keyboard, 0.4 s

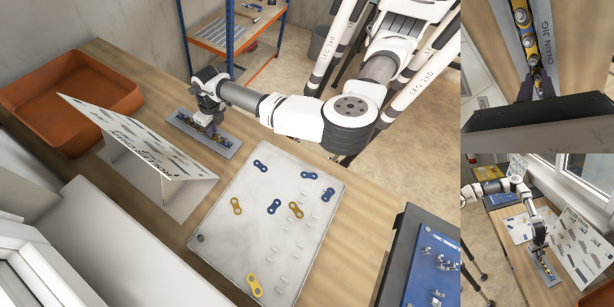R -64 625 466, 0 100 0, 58 0 82, 18. Base. Camera 1473, 0 86 51, 100 0 0

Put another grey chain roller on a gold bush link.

> z15
